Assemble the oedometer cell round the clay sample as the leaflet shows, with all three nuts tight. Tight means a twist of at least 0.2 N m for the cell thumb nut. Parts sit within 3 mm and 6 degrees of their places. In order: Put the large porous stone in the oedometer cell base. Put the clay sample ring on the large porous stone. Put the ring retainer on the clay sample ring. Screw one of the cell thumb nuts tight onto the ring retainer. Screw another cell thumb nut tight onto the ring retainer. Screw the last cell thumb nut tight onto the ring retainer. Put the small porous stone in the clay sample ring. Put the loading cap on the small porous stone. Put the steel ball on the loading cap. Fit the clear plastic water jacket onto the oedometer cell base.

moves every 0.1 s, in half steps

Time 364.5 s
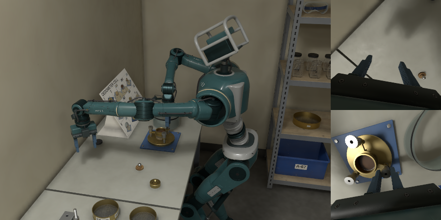C526 R503725660499600501530499595024e516648731 L407714583500600500589500546071e479654563

R503500497499612497500
R503500497496614498500e503484497
R503500497498612499500
R503500497499612497500
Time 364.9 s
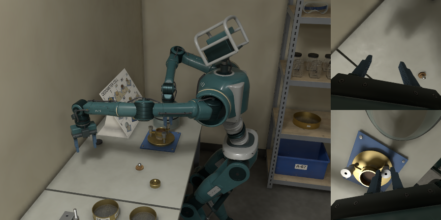C526 R503725660499600501590500543024e516645730 L407715583500600500589500546071e479654563

R504500495499612497500
R502500494499612497500
R502500494499612497500e502480490
R502500494499612497500
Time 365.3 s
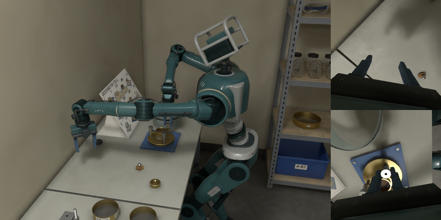C526 R503725660500600501593501463024e517642729 L407715583500600500589500546071e479654563

R502498496498612499500
R502498496498612499500
R502498494499612497500e503478488
R502498494499612497500
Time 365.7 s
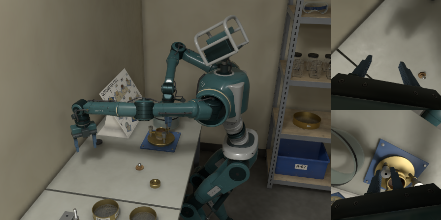C526 R503725660499600501537501407024e517638727 L407714583500600500589500546071e479653563

R502498494499612497500
R502498494499612497500
R502498494499612497500e507474483
R502498494498612499500
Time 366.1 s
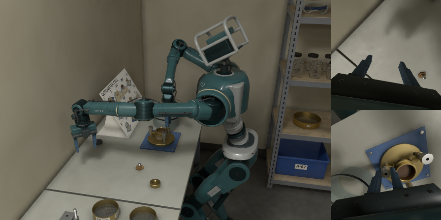C526 R503725660500600501457501410024e518634724 L407715583500600500589500546071e479654563

R504498495498612499500
R504498495499612497500
R504498495499604497500
R504498495499566497500
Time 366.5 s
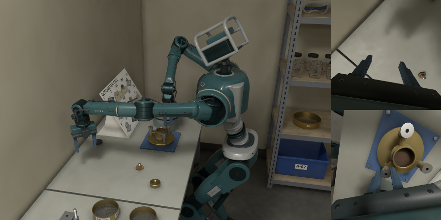C526 R503725660499600501407500463024e520628720 L407715583500600500589500546071e479654563

hold
R504498495498506499500
hold
hold
R503498497500456500510
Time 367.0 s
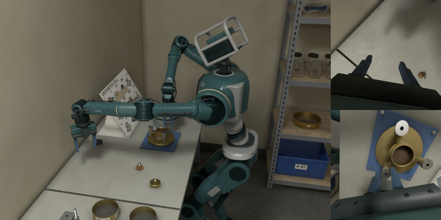C526 R503725660499600500405500468024e520628720 L407715583500600500589500546071e479654563

R503498497500410500508
R501500498500392500500
R500502500500392500500
R500500500500392500500e495520513
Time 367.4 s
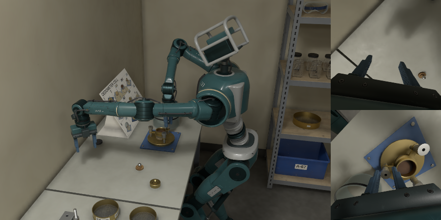C526 R503725659500600500451500413032e518633723 L407715583500600500589500546071e479654563

R500500500499390502500
R500500500499390502500
R499500502500390500500
R499500502500390500500
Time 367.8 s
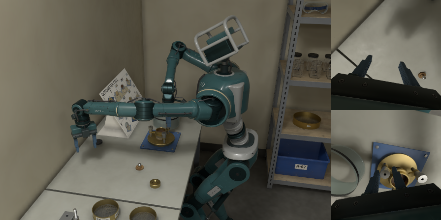C526 R503725659500600500530500405032e517638726 L407715583500600500589500546071e479654563

R498500499501390503500
R500500500499390502500e497514503
R500500500500390500500
R500502500500392500500
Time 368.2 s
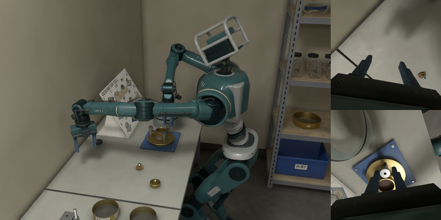C526 R503725659500600500591500458032e517642728 L407714583500600500589500546071e479654563

R500502500499392502500
R500500500499390502500
R500498500499390502500
R500500500500392500500
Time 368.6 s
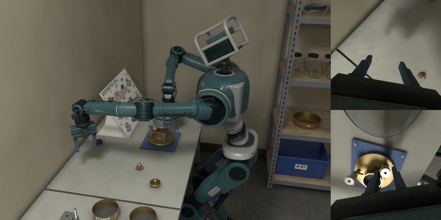C526 R503725659500600500593500537032e516646730 L407715583500600500589500546071e479654563

R500502500502390501500e497508501
R500500500501390503500
R500500500499390502500
R500500500500390500500
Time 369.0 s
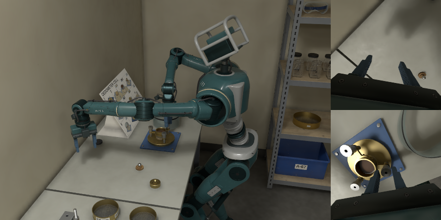C526 R503725659500600500536500593032e516648731 L407715583500600500589500546071e479653563

R499500502502390501500
R500500500502390501500
R500500500500390500500e500506504
R500500500500390500500
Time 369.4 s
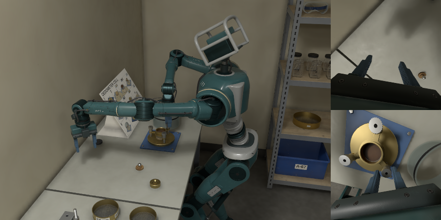C526 R503725659500600500456500590032e516651732 L407715583500600500589500546071e479654563

R500500500499406502468
R500500500500482500500
R500500500500564500500e500494496
R503500497501606498500
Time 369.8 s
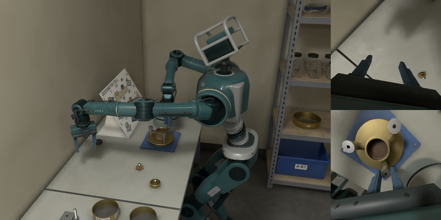C526 R503725660500600500442500582024e516651732 L407715583500600500589500546071e479654563

R503500497499612497500e500486494
R503500497498612499500
R503500497498614499500
R503500497499614497500
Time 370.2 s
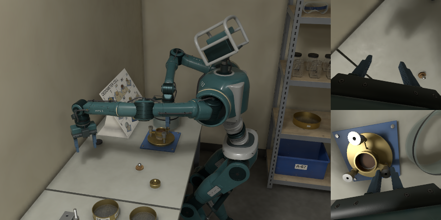C526 R503725660499600501522500598024e516649731 L407715583500600500589500546071e479653563

R503500497499612497500e502486496
R503500497498614499500
R503500497498614499500
R502500496498612499500e502482494
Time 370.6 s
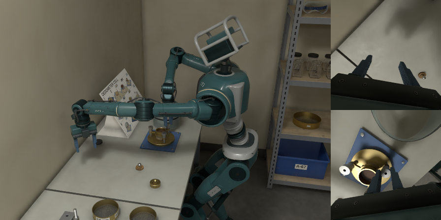C526 R503725660500600500587500550024e516646730 L407715583500600500589500546071e479654563

R501500498499614497500
R501500498499612497500
R503500499501612498500
R503500499501612498500e502480490
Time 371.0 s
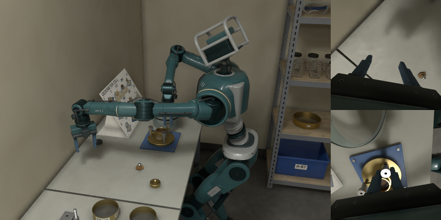C526 R503725660500600500595500468024e516643729 L407715583500600500589500546071e479654563

R503500497499612497500
R503500497499612497500
R503500497499612497500
R505500498499612497500e505478487
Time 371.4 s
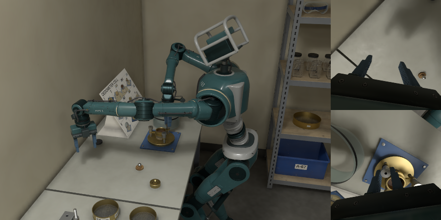C526 R503725660500600500540501408024e517639727 L407715583500600500589500546071e479653563

R505500498499612497500
R506500496499612497500
R506500496499610497500
R506500496499612497500
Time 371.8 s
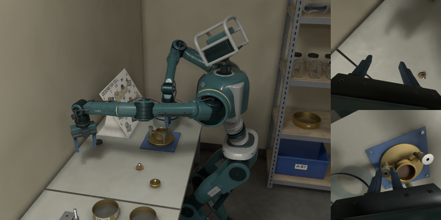C526 R503725660499600501459501409024e518634724 L407715583500600500589500546071e479654563

R504500495499612497500e506472481
R505500493499612497500
R505500493498604499500
R505500493498564499500
